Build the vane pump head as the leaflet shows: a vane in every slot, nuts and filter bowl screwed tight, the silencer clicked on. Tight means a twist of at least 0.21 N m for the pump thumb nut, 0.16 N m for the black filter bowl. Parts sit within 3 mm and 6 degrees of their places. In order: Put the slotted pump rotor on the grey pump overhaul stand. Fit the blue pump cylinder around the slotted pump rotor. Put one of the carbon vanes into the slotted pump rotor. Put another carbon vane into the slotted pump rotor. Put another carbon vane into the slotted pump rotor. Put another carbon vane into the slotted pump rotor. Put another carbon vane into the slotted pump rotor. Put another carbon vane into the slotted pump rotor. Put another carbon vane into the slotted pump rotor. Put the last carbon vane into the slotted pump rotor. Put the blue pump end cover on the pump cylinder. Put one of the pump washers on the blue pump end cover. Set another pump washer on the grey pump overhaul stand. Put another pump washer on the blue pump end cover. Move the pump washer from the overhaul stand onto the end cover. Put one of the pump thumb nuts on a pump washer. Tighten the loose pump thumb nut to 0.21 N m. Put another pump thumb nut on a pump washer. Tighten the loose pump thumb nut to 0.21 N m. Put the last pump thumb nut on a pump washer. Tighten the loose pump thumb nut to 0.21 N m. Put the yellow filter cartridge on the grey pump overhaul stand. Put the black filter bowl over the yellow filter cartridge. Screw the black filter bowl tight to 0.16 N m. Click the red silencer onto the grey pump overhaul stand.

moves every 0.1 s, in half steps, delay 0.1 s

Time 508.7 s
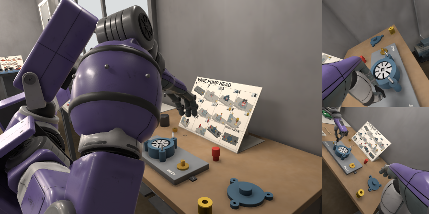C517 R499547368500600499559501581096t516468611i521625612m504625613r487626609e476552298 L479597495500600501423500564006t515469624i516440625m507455563r490457555e392552522

L533494455500536500500e563490489
L528506464500530500500
L520518473500522500500
L510516487
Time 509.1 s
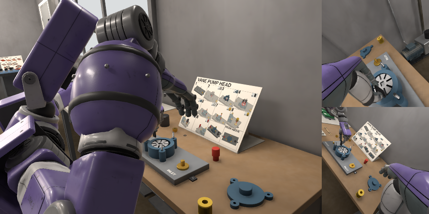C517 R499547368500600499559501581096t516468611i521625612m504625613r487626609e476552298 L486597486500600500441500581006t515469624i516440625m507455563r490457555e403552520

hold
hold
hold
L500502500
L500506500502496501500
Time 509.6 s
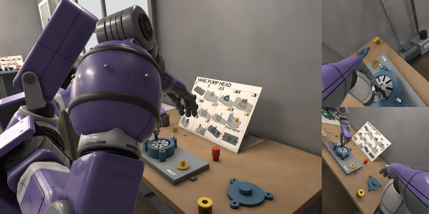C517 R499547368500600499559501581096t516468611i521625612m504625613r487626609e476552298 L487598485500600500443500583006t515469624i516440625m507455563r490457555e404552520

L499510502
L500510500t503485495i502513496
L500510500
L500508500
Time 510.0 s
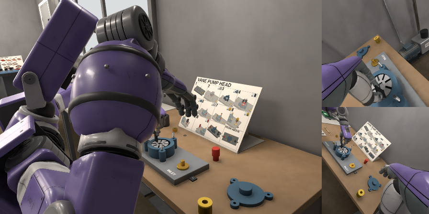C517 R499547368500600499559501581096t516468611i521625612m504625613r487626609e476552298 L486600485499600501442499582006t515469624i515440626m507455563r490457555e403553520

L500508500
L500510500i502515495
L500512500
L500512500502498501500
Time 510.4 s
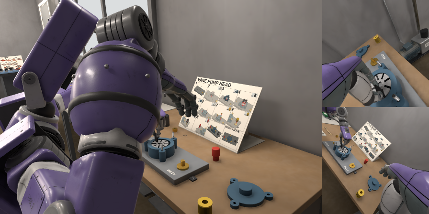C517 R499547368500600499559501581096t516468611i521625612m504625613r487626609e476552298 L487602485500600501442499582006t516468624i515439626m507455563r490457555e403554520

L500510500
L500510500
L500512500
L500512500
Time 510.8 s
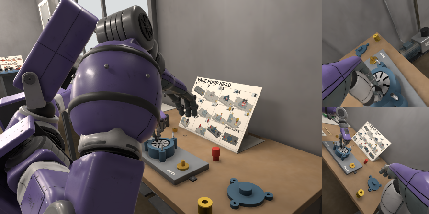C517 R499547368500600499559501581096t516468611i521625612m504625613r487626609e476552298 L487604485499600502441498581006t516468624i515439626m507455563r490457555e403554520

L498512499t501487496
L498512499
L500510500
L500504500
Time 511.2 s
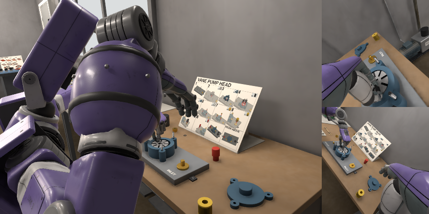C517 R499547368500600499559501581096t516468611i521625612m504625613r487626609e476552298 L486607485499600502441498581006t515468624i515439626m507455563r490457555e403555520

hold
hold
Lt500493498i501508498
Lt499500500i500501500
Lt500501500i500499500
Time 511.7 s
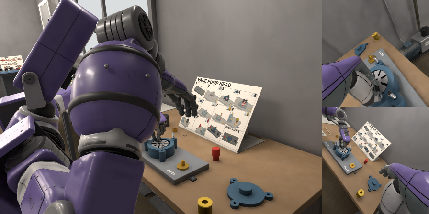C517 R499547368500600499559501581096t516468611i521625612m504625613r487626609e476552298 L486607485499600502441498581007t515469624i515439626m507455563r490457555e403555520

Lt501501500i500498500
Lt501501500i500497500
Lt500502500i499496500
Lt500507500i499490500m500501504r500502504
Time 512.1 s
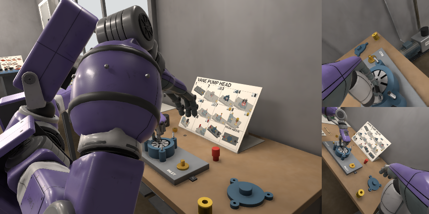C517 R499547368500600499559501581096t516468611i521625612m504625613r487626609e476552298 L486607485499600502441498581010t515471624i515438626m507455563r490457555e403555520

Li499489500r500503506
Lt500503500i500490499m500501508r500502507
Li500499500m500500505r500501506
L496494505500498500500i501503500m499500506r500500504
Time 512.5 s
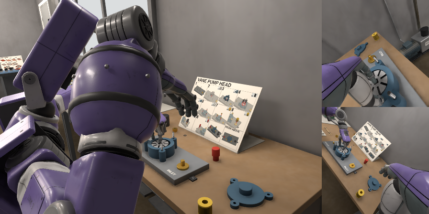C517 R499547368500600499559501581096t516468611i521625612m504625613r487626609e476552298 L486607485499600502441498581020t515477624i515427625m507456570r490459563e403556520

L489484515500492500500t500499500i500504500r500500503
L479478530501482498500i500502500
L467482545499472497500m500500502e441488512
L461490553498464499500
